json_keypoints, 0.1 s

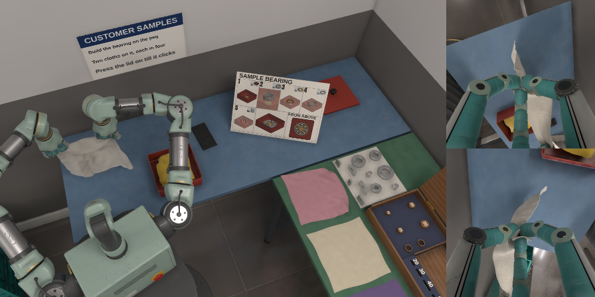R 497 -195 295, 20 -5 -98, -79 58 -19, 2, tips 0 -11 144, 8 3 143, -7 4 142. L 553 0 300, 20 -6 -98, 98 -6 20, 2, tips 0 10 144, 7 -3 143, -8 -4 143. Base. Camera -461 -34 1560, 43 -32 -84, -59 -81 1
{"right": {"points": [473.2, -188.3, 412.9, 505.7, -201.1, 297.5, 488.3, -188.5, 293.3], "thumb": [0.0, -10.9, 144.0], "index": [8.1, 2.6, 142.8], "middle": [-6.6, 3.5, 141.6]}, "left": {"points": [529.2, 6.3, 417.6, 563.6, -1.1, 302.4, 542.1, 0.2, 298.0], "thumb": [0.0, 10.0, 143.7], "index": [7.4, -3.2, 143.3], "middle": [-8.0, -3.9, 143.0]}, "base": [0.0, 0.0, 0.000]}

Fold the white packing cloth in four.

{"right": {"points": [471.5, -196.3, 413.4, 503.1, -208.6, 297.9, 487.3, -197.1, 294.0], "thumb": [0.0, 2.4, 136.4], "index": [-8.9, -5.1, 131.6], "middle": [8.0, -5.0, 131.8]}, "left": {"points": [529.3, 6.3, 417.6, 563.0, -1.1, 302.2, 542.8, 0.1, 298.1], "thumb": [0.0, -2.1, 136.3], "index": [-9.5, 5.8, 131.8], "middle": [9.0, 5.6, 130.9]}, "base": [0.1, 0.1, 0.000]}
